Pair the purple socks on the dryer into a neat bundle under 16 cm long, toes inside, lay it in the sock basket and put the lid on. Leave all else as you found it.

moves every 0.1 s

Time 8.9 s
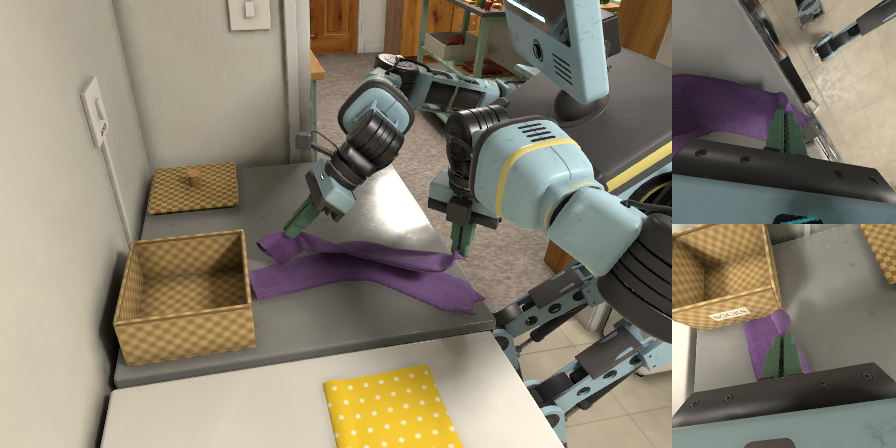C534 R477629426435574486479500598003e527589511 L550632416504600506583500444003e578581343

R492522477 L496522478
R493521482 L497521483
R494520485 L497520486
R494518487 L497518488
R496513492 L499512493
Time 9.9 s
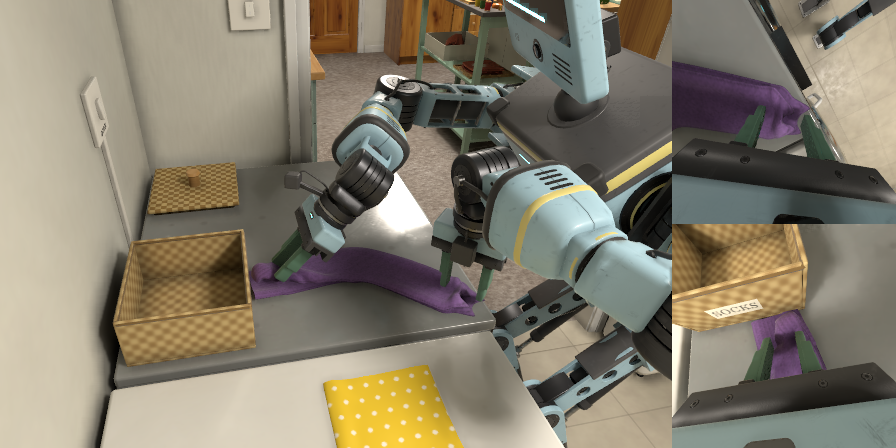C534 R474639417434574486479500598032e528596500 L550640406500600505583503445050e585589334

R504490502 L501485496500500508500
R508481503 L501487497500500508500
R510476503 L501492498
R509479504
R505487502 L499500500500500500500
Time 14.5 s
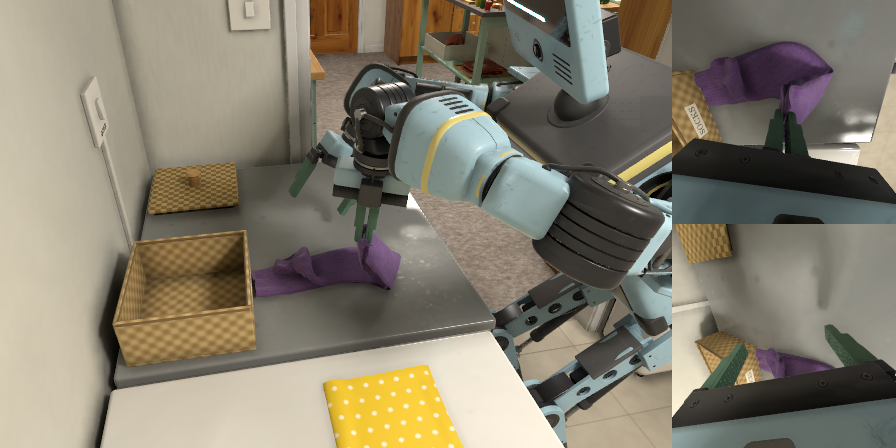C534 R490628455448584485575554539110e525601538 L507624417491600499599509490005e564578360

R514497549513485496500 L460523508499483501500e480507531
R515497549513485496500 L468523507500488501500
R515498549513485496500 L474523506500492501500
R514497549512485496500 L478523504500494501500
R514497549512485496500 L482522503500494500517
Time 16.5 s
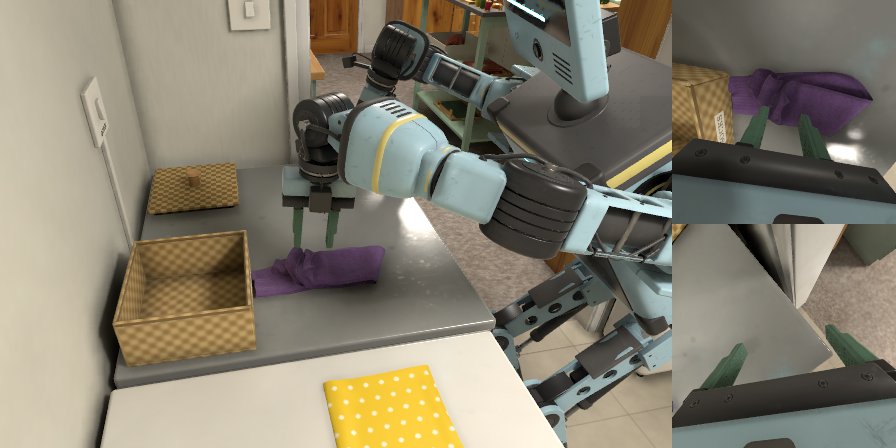C534 R510624524466594508526501596110e553599588 L490628421490599497599510509042e556582374

L541500506501515500500e515491472
L546505507501517500500
R500500500 L545506507501517500500
L538505507501514500500
L529504505501510499500
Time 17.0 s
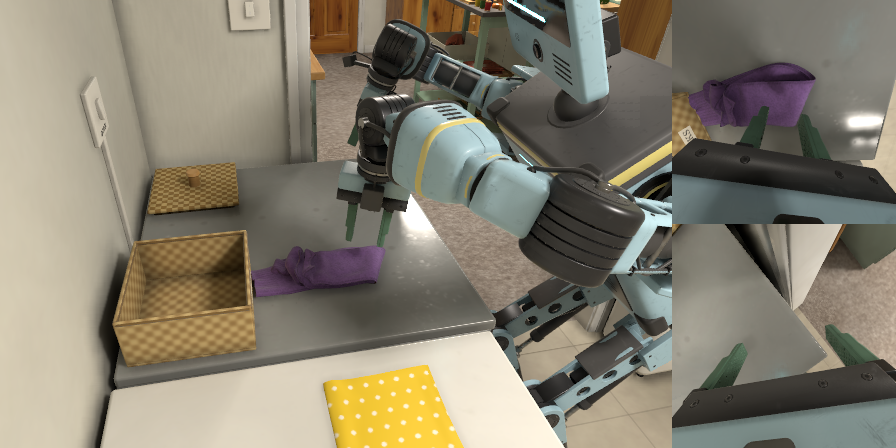C534 R511624525467594508526500597110e554599588 L512630424489599501598511481042e563580360

L516502503500506499500
L505501501
hold
hold
hold
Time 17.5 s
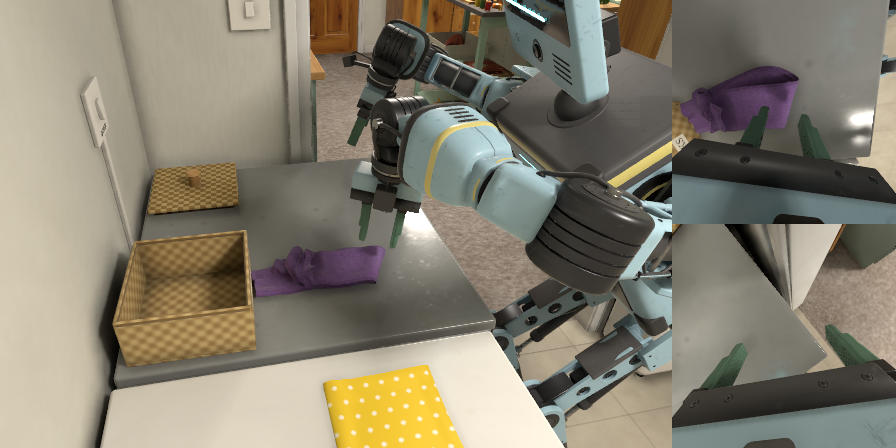C534 R510624525467594509526500597110e554599588 L516630425490599502597510476042e564580359

L488500499500496503460
L476499497500493506460e498497505
L466499496500490509460e497497507
L460498495500488511500e496499508
L458498494500488512500e494501510
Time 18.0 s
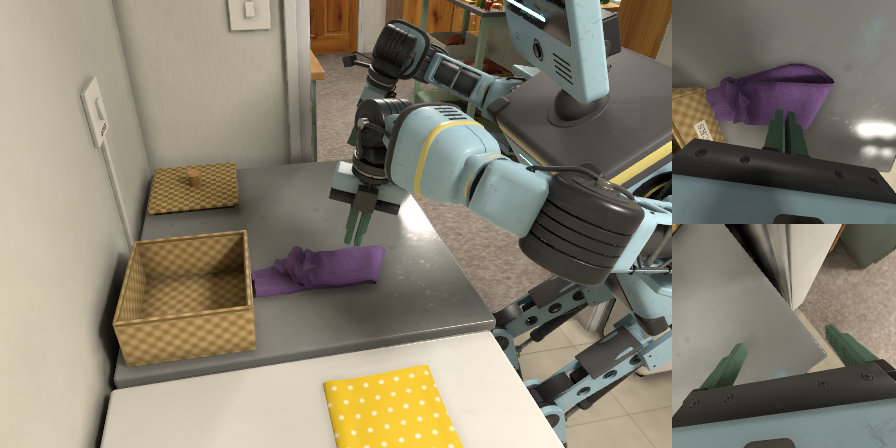C534 R511624525467594509526500597110e554599588 L503630424478598500597522490000e563579362

L457498494500488512500e494499512
L457498494500487512500
L458497494500487512500
L459498493500488512500
L460500494500488512500
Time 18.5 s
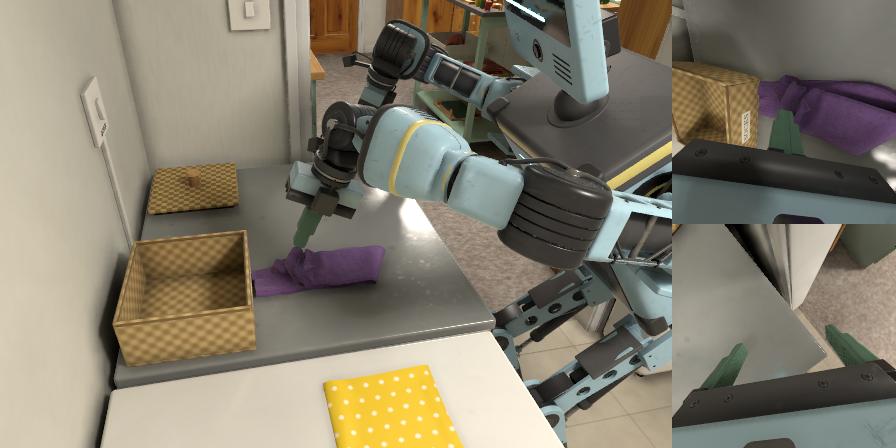C534 R511624525467594509526500597110e554599588 L481629421459591493590542511000e558580369

L466506495500491509500
L473511496500495506500
L479517495e493508510
L484518496e494509508
L491511498
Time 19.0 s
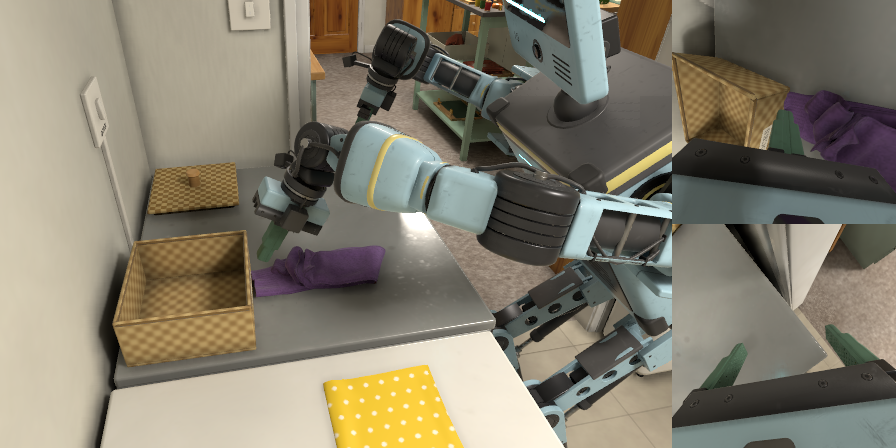C534 R511624525467594509526500597110e554600588 L467635418452587489585550519000e554585375

hold
L500499500
hold
L500502500
L497510500
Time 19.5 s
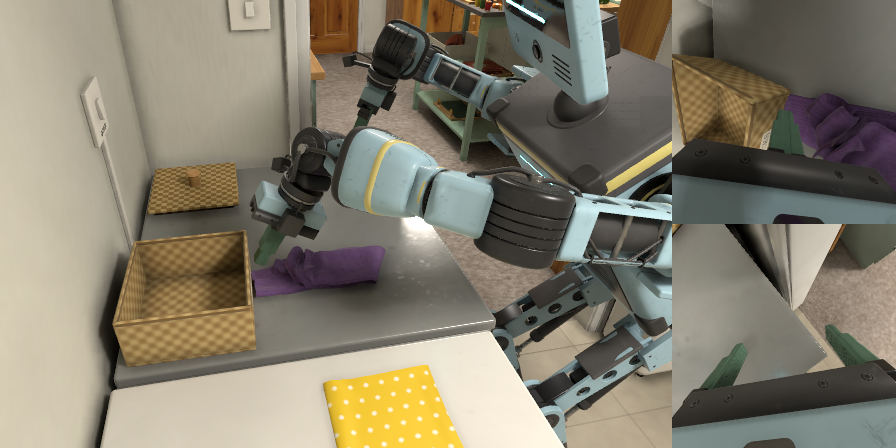C534 R510624525467594509526500597110e554600588 L466636418451587489585550519000e554586376

L494518500
L494520501
L496516500500500500511
L497508500
L497502499500500500515
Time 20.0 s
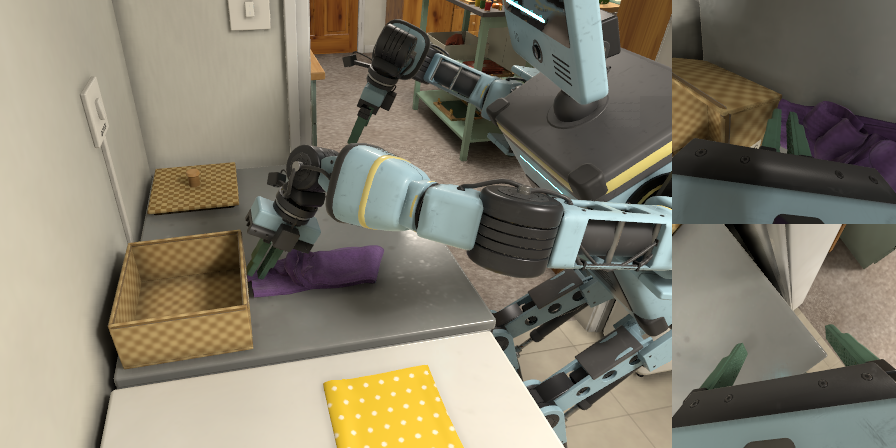C534 R511624525467594509526500597110e554600588 L464643418451586489584550519010e552591377

L496502499
L496502499500500499516
L499501499
L503502500500500499519
L505501501
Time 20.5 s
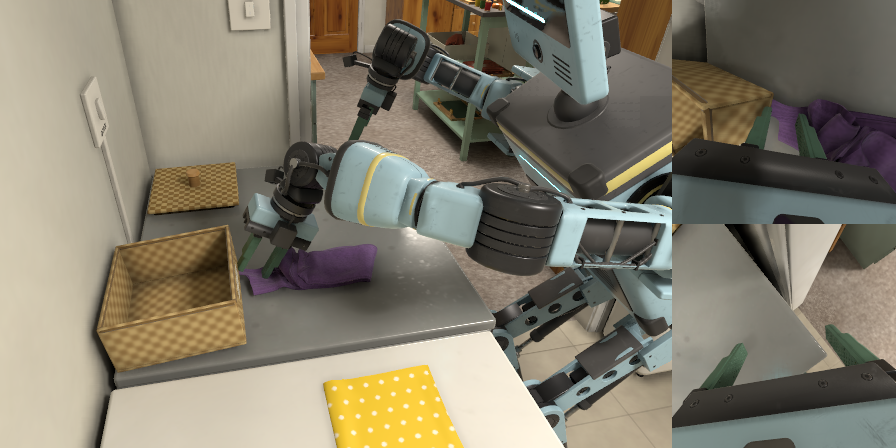C534 R511624525467594509526500597110e554600588 L463641418451587489584550519041e552590377

L506502501500500500507
L503502501500500500500
L501500500
L502489500e502490501
L505476501500500500495
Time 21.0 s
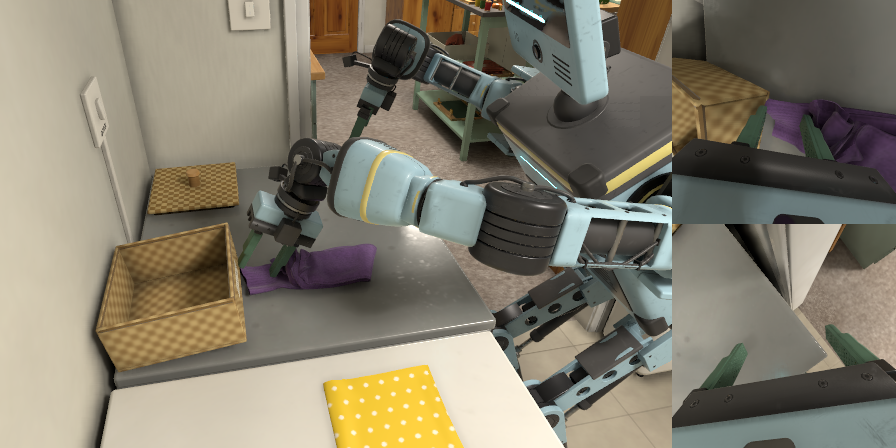C534 R510624525467594509526500597110e554599588 L465639418452587489585550519048e553588376

L510467502500501499500
L517471503500502497500
L528482504500507494500
L540494506500511490500
L547501506500513488500e512492479
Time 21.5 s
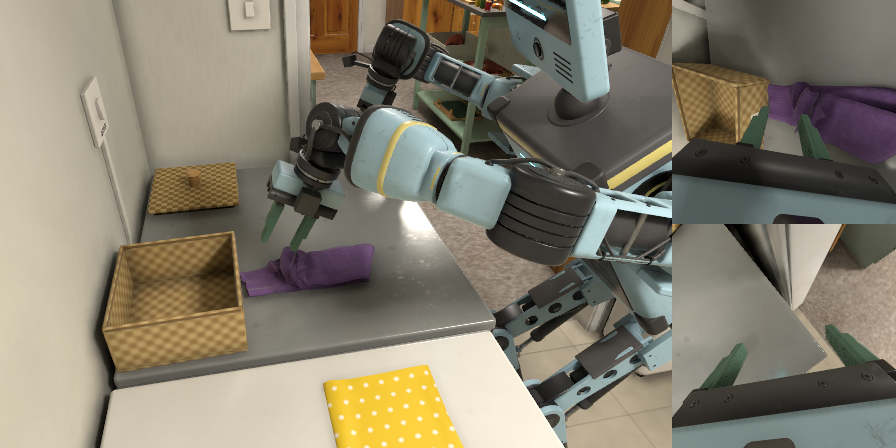C534 R510624525467594509526500597110e554599589 L477628420458590493590543511042e557582371

L549503507500513488500
L550504507500513487500
L550504507500513487500
L550504507500513487500e508498487
L548504506500513487500e508498488
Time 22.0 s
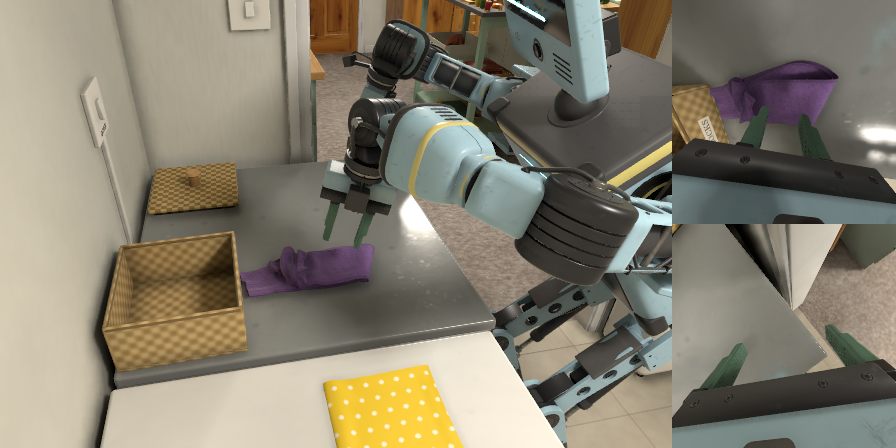C534 R510624525467594508526500597110e554599588 L503629424478598500597522488042e563580361

L540503505500511489500
L529502504500508492500
L516502502
L506501501500501498500
hold
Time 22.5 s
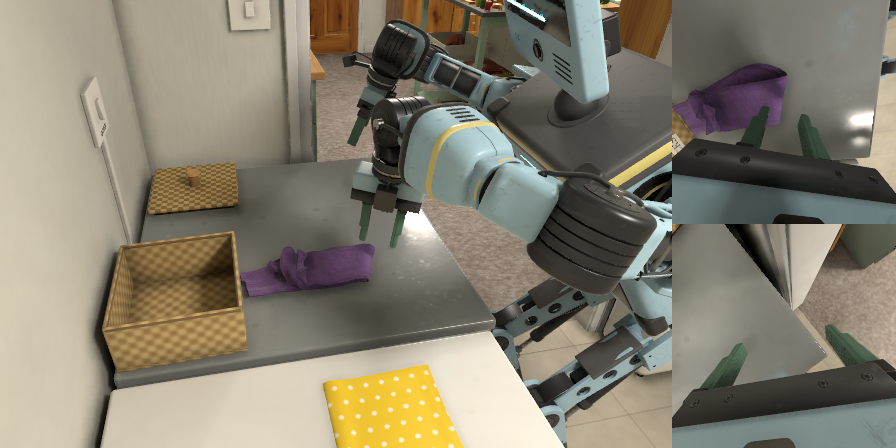C534 R511624525467594509526500597110e554599588 L516630425489599502597511477042e565580358

hold
L485500498500496503460
L469499496500492507460
L457498495500489510460e494497512
L451498494500487512500
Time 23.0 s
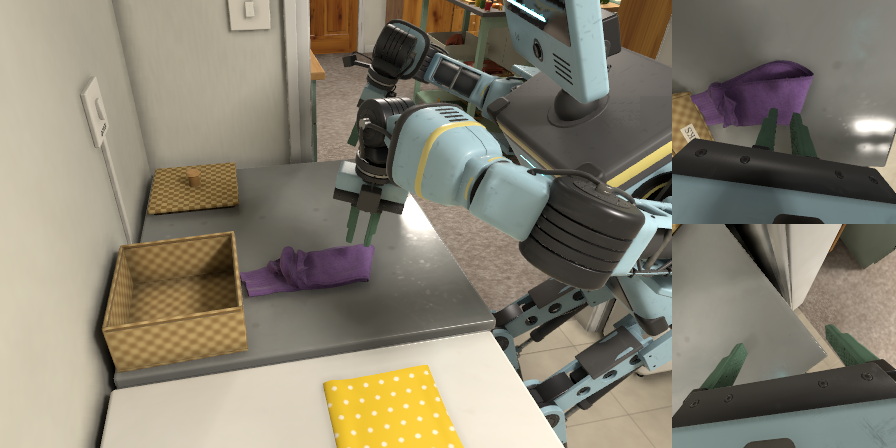C534 R510624525467594509526500597110e554599588 L505630424481598501597519486012e563580361

L448497494500487514500
L448497493500487514500
L448497493500486513500
L449498493500486513500e489503522
L452501493500487513500e489503523
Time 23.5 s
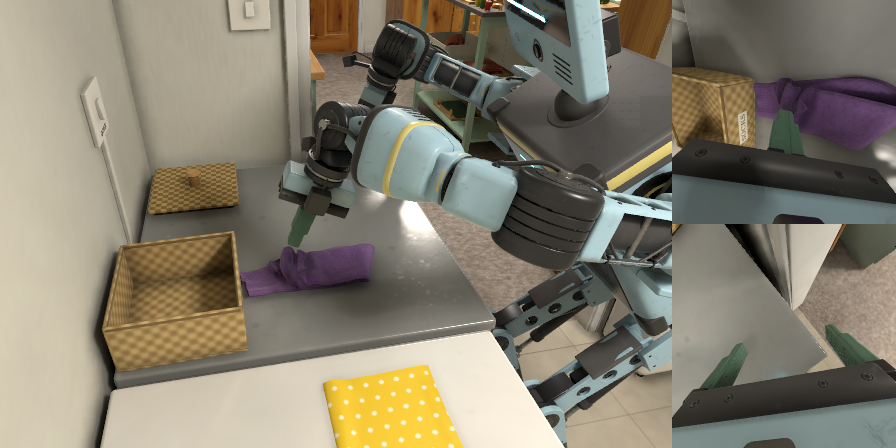C534 R510624525467594509526500597110e554599588 L478628421460591494591541510000e557582371

L457506493500489511500
L467517495500494507500
L476526496499498503500
L485526497
L492522499
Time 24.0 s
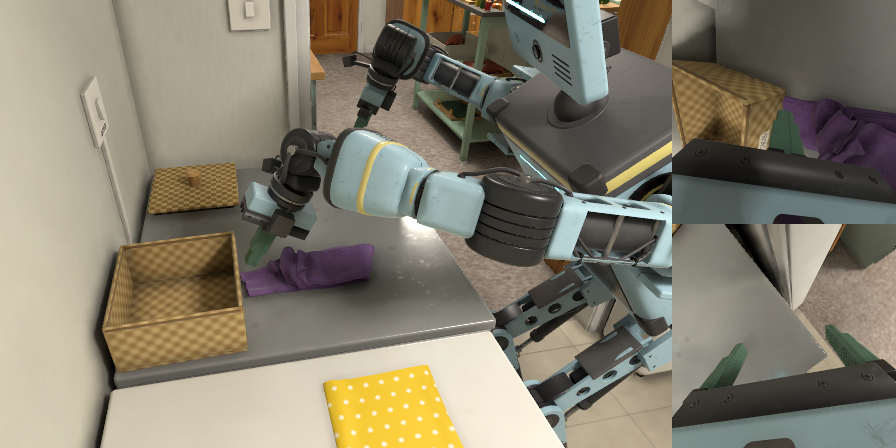C534 R510624525467594509526500597110e554600588 L462638418452587489585550519000e552589379

L496519499
L498519500
L498511500
L500504500
L500504500
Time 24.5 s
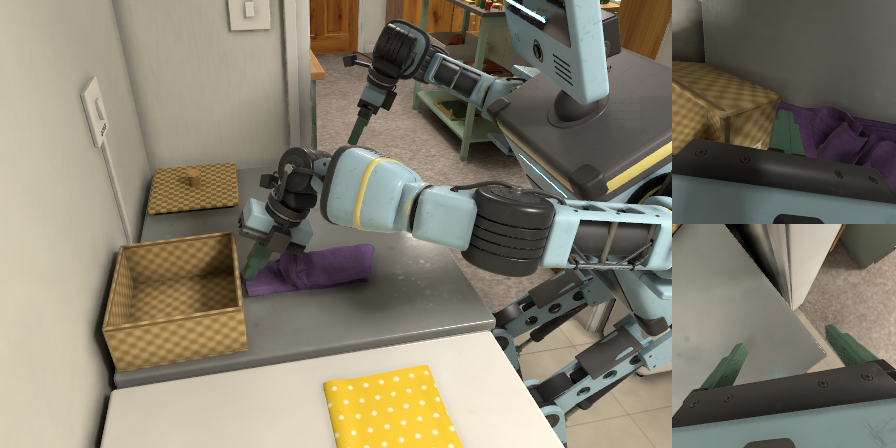C534 R511624525467594509526500597110e554600588 L461644418451586489584550519000e551593379

hold
hold
hold
L501504500500500499510
L504503501e501497497
L507504501500500499517e502496496
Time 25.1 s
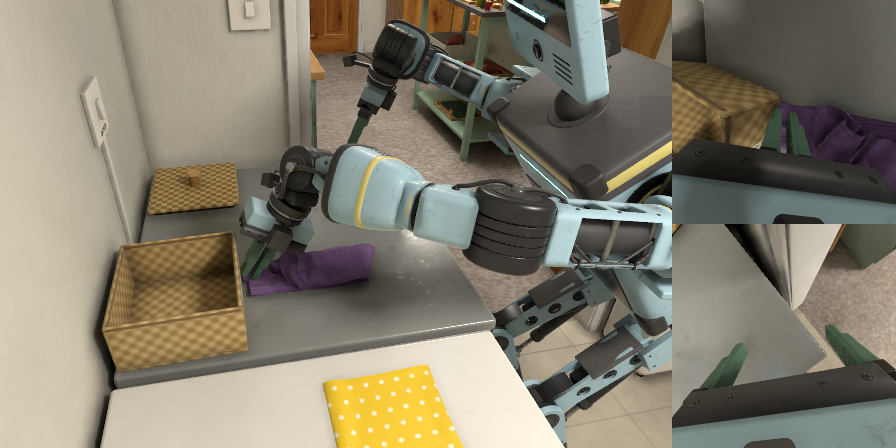C534 R511624525467594509526500597110e554599588 L461643418450586489584551519014e552592379

L509503502e503497494
L510504502500500498514e503498494
L510503502e503498494
L509504502500500499514e501498496
L508503501e502498495
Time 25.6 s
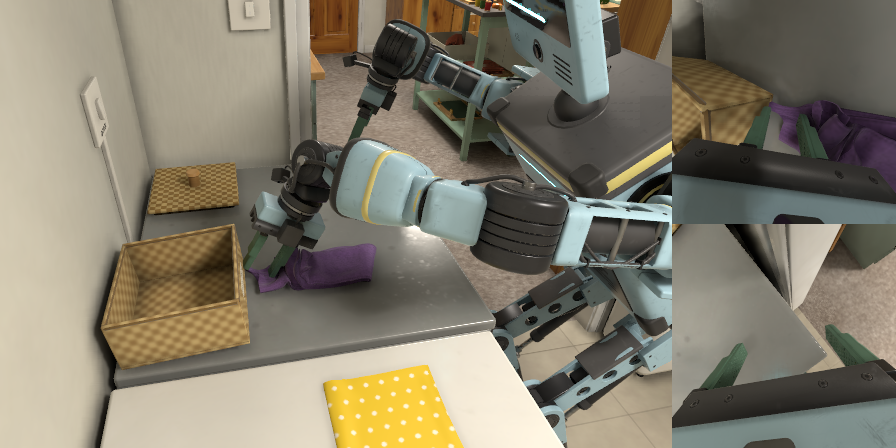C534 R511624525467594509526500597110e554600588 L466641419450586488584551519038e553589376

L506504501e502499496
hold
L502504500
hold
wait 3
L504504501501500495513
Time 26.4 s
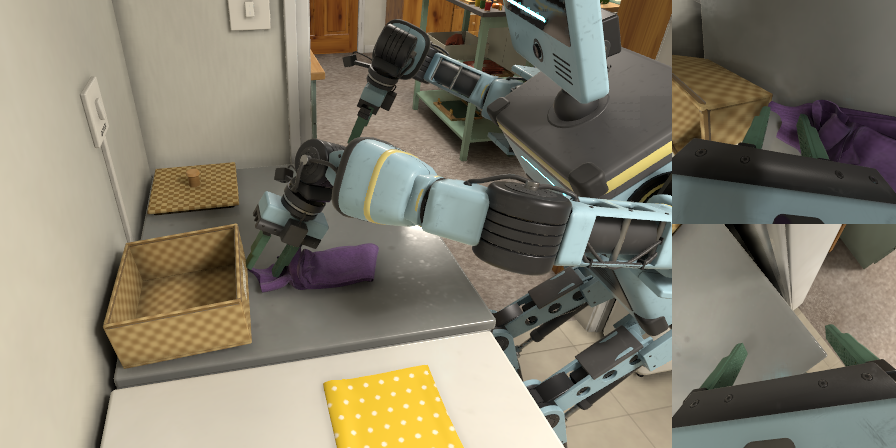C534 R511624525467594509526500597110e554599588 L467641419451586489584550519039e554588375

L506504501502500491523
L507504502502500490500
L507506501502501490520
L506507502502501491500
L506507502502500493500
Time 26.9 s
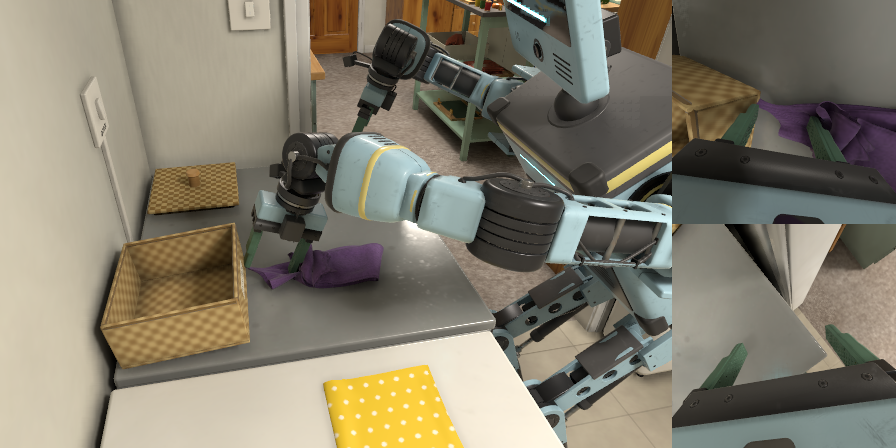C534 R511624525467594509526500597110e554599588 L470641420466594492591535520069e552589378

L505506501
hold
L501505500
hold
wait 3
L496505499499500501486
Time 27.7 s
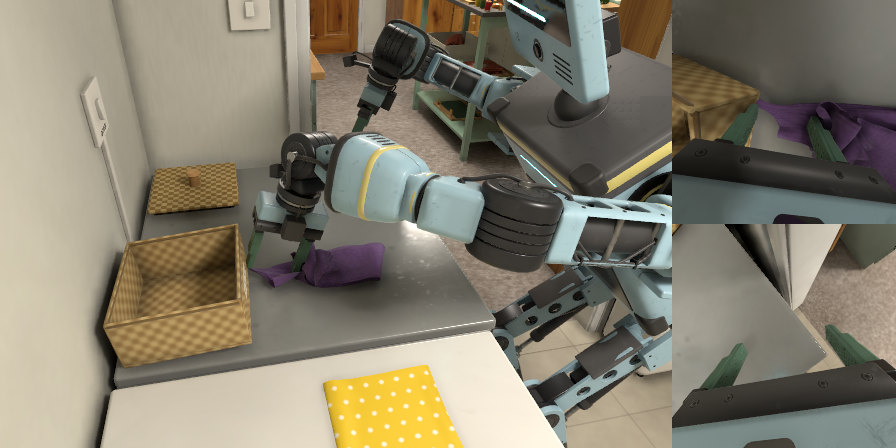C534 R511624525467594509526500597110e554599588 L471641420467594493592534521068e552590378

L492506498499500503469
L490505498499500504500
L490503498499500505476
L491497498499500505500
L493492498499500505490
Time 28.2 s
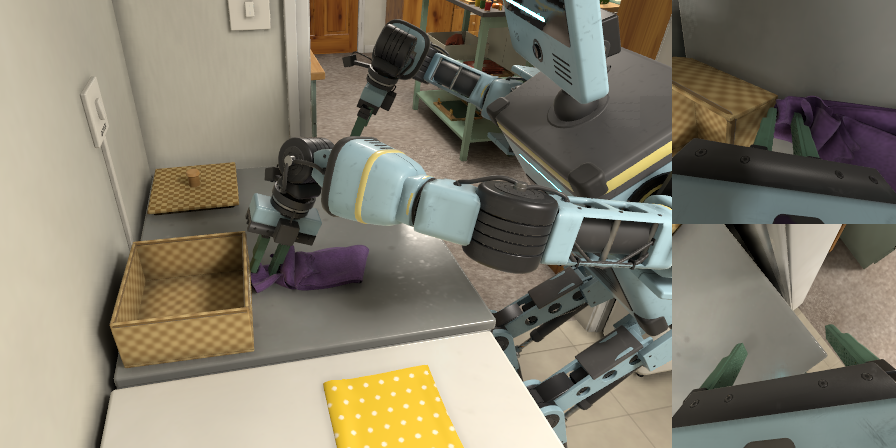C534 R510624525467594509526500597110e554599588 L467641419461592491589540520016e552591379

L493493497499500506490e502493498
L493499497499500506493
L495505498499500504494
L498509499
L499512499500500501495
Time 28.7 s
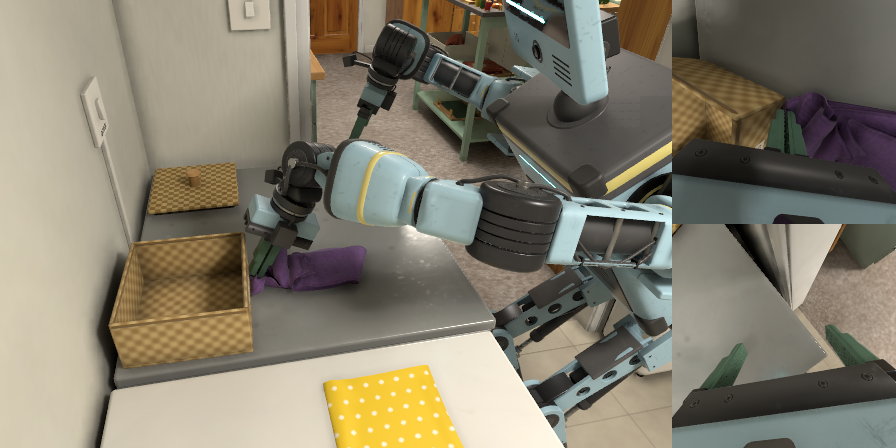C534 R511624525467594509526500597110e554600588 L464643418454588490586547519002e552590378

L500511500500500500500
L504508501
L509507502
L517507503
L522507504
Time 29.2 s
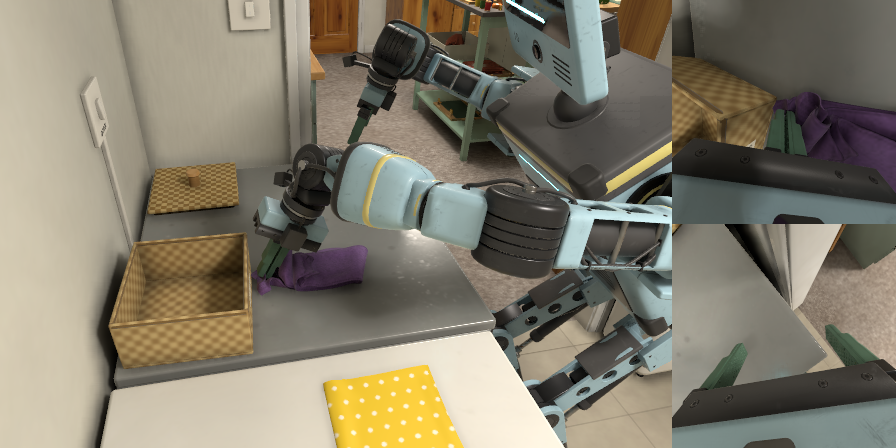C534 R511624525467594509526500597110e554600588 L469643419453588489585548519002e553590375

L525507504
L525507505e506493489
L522507505
L518507504500500498510
L509506502500500498507
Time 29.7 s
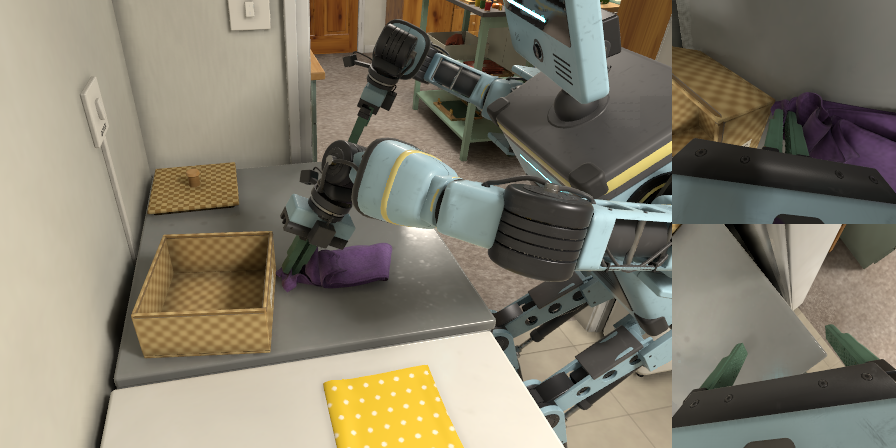C534 R511624525467594509526500597110e554600588 L479643421453587489585549519011e556586369

L501505500500500497516
L495504498501500496500
L492503498501500495527
L492504498501500494500
L491506499502500493518
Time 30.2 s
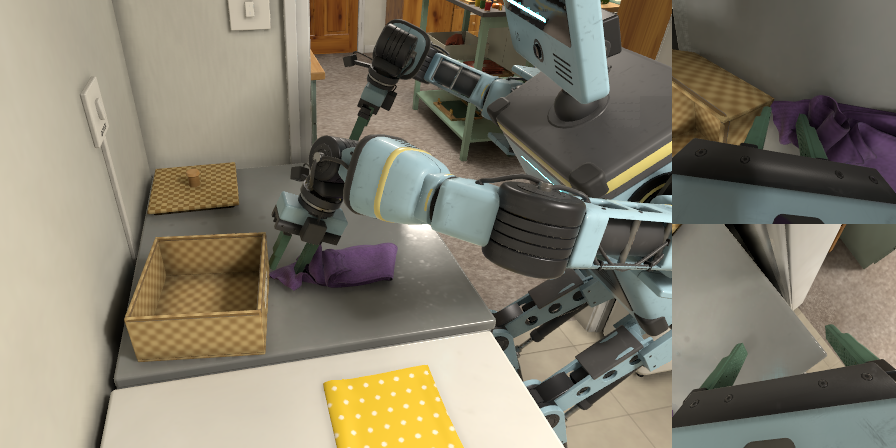C534 R511624525467594509526500597110e554600588 L476642420459591491589542520042e555587372

L490505498502500493500
L491506499501500494516
L490505498501500495500
L491506498501500495512
L491505498501500497500
